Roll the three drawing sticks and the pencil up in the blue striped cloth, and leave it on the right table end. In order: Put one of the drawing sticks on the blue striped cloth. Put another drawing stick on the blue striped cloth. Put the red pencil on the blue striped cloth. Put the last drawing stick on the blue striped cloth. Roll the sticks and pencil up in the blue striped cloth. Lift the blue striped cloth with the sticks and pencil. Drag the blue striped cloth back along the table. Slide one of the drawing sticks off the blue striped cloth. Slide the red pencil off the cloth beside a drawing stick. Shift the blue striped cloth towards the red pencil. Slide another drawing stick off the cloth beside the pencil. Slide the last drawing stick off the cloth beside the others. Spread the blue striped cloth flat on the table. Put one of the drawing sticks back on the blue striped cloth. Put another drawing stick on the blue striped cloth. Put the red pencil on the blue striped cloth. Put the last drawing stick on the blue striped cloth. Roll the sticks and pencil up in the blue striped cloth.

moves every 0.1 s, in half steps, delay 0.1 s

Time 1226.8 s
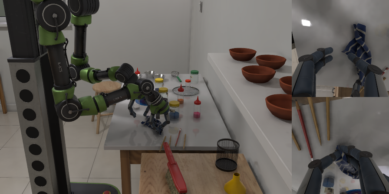C522 R513667579500599514400499506000t500496642i512507644m488507645e416621539 L490663608500600500600500501036t500527645i512474646m488474646e405619660

hold
Lt500501500
hold
hold
hold
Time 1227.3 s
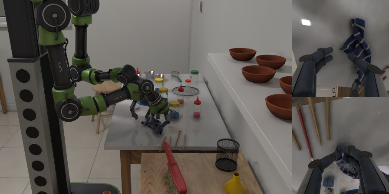C522 R513667579500599514400499506000t500496642i512507644m488507645e416621539 L492664606500600499600500501036t500527645i512474647m488474647e407620659

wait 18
L502500499t500499500i500501499m500501499
L503502500502498499500t500499500
L508504501502494499500t500497499i500504499m500504499
L513506503500492500500t500497500i500503500m500503500
L515508503500490500500t500496500
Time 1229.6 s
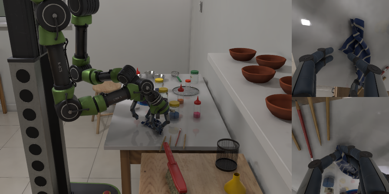C522 R513667579500599514400499506000t500496642i512507644m488507645e416621539 L493664606500600500600500502034t500526645i512475646m488475646e407620658

L518508503500488500500t500491497i500507498m500507498
L518508503502486499500t500499500i500501500m500501500
L518508506502486499500t500495499i500505499m500505499
L515514503502488499500t500501502i500501501m500501501
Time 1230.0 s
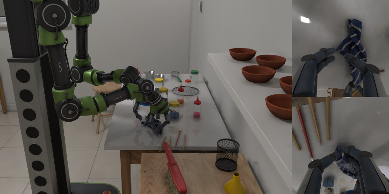C522 R513667579500599514400499506000t500496642i512507644m488507645e416621539 L496666607500600500600500509022t500519644i512480645m488480645e409620656

L514518501500490500500t500498500i500501500m500501500
L511522501500492500500t500493498i500506499m500506499
L507522502500494500500t500499500i500501500m500501500
L503518503t500495499i500504499m500504499
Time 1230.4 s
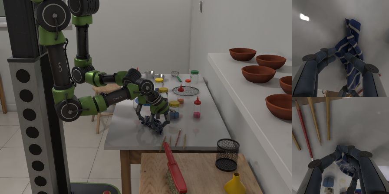C522 R513667579500599514400499506000t500496642i512507644m488507645e416621539 L499669607500600500599500516018t500518644i512482646m488482646e411621654

L501512502500496500500t500504502i500498501m500498501
L500506500
hold
hold
